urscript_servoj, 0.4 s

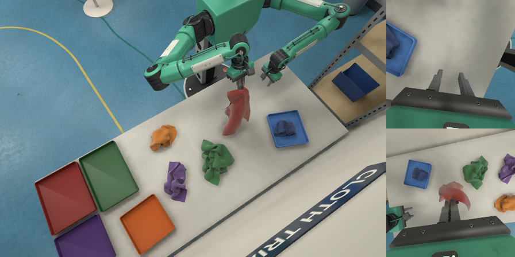R joints 109 57 -73 117 95 -103 61, 518 -272 1183, 36 0 -93, 0 -100 0, 2. L joints 100 21 -100 112 96 -80 -1, 471 10 941, 0 0 -100, -100 1 0, 40. Torso joints 586. Base. Camera 846 -719 2015, -31 17 -94, 52 85 -1
servoj([1.8955, 0.9938, -1.2794, 2.0490, 1.6617, -1.8049, 1.0604]) # right
rq_move(249) # right
servoj([1.7478, 0.3712, -1.7489, 1.9590, 1.6815, -1.4038, -0.0180]) # left
rq_move(163) # left
set_torso([0.586])
set_base([0.000, 0.000, 0.0000])

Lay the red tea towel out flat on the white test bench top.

servoj([1.9394, 0.9938, -1.2397, 2.0796, 1.6699, -1.8259, 1.0909]) # right
rq_move(254) # right
servoj([1.7512, 0.4044, -1.7483, 1.9865, 1.6815, -1.4080, -0.0110]) # left
